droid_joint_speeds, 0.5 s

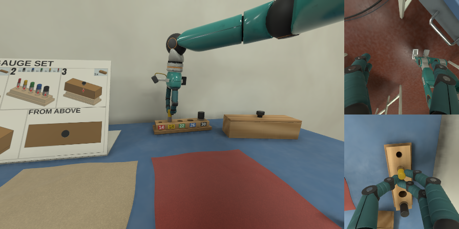R joints 83 81 -72 80 96 -79 53, 540 -444 946, 10 0 -99, 82 -57 9, 0, tips 0 -11 144, 12 13 147, -12 -3 142. L joints 15 97 -7 133 -89 82 -43, 301 364 916, 0 0 -100, 0 -100 0, 126, tips 0 75 145, 12 -74 147, -12 -74 147. Torso joints 465. Base. Head -46 14. Camera 172 -67 1063, 67 -70 -25, -72 -70 0

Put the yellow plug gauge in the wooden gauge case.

[-0.04, -0.02, 0.00, 0.00, -0.01, 0.04, 0.00, 1.00, 0.000, 0.000, 0.000, 0.000, 0.000, 0.000, 0.000, 0.000, 0.000, 0.00, 0.00, 0.00, 0.00, 0.00, 0.00, 0.00, 0.00, 0.000, 0.000, 0.000, 0.000, 0.000, 0.000, 0.000, 0.000, 0.000, 0.000, 0.000, 0.000, 0.000, 0.00, 0.00]
